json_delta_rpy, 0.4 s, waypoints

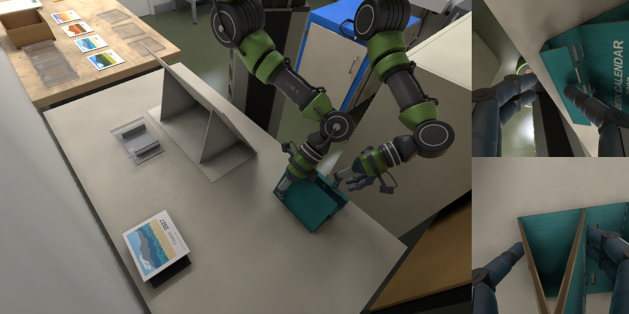R 426 -26 31, 0 -1 -100, -40 92 -1, 71, tips 0 -38 146, 12 49 147, -12 50 147. L 448 119 60, -11 -21 -97, -2 -98 22, 32, tips 0 25 145, 12 -24 147, -12 -25 147. Base. Camera 771 -284 654, -61 14 -78, 17 98 5

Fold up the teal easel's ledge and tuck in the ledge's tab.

{"right": {"position": {"x": -2.3, "y": -0.1, "z": -9.1}, "rotation": {"roll": -0.8, "pitch": -0.2, "yaw": 0.1}, "grip": 0.44, "thumb": {"thumb_x": 0.0, "thumb_y": 7.7, "thumb_z": -0.6}, "index": {"index_x": 0.0, "index_y": -3.7, "index_z": 0.1}, "middle": {"middle_x": 0.0, "middle_y": -4.3, "middle_z": 0.3}}, "left": {"position": {"x": 8.0, "y": -12.7, "z": -18.2}, "rotation": {"roll": 3.1, "pitch": -6.9, "yaw": -3.9}, "grip": 0.26, "thumb": {"thumb_x": 0.0, "thumb_y": 1.2, "thumb_z": 0.2}, "index": {"index_x": 0.0, "index_y": 0.5, "index_z": -0.1}, "middle": {"middle_x": 0.0, "middle_y": 0.4, "middle_z": 0.1}}}
